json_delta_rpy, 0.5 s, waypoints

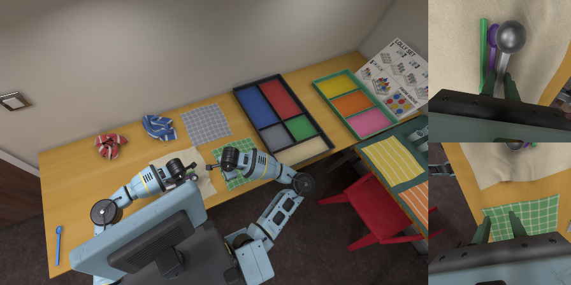R 417 -321 920, 1 1 -100, 100 1 1, 40. L 482 -108 844, 0 0 -100, -100 3 0, 19. Base. Camera 124 -91 1943, 41 -22 -89, -39 -92 4

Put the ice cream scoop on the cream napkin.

{"right": {"position": {"x": 0.1, "y": 0.0, "z": 0.0}}, "left": {"position": {"x": 0.1, "y": 0.0, "z": -0.1}, "rotation": {"roll": 0.1, "pitch": 0.0, "yaw": 0.0}, "grip": 0.29}}
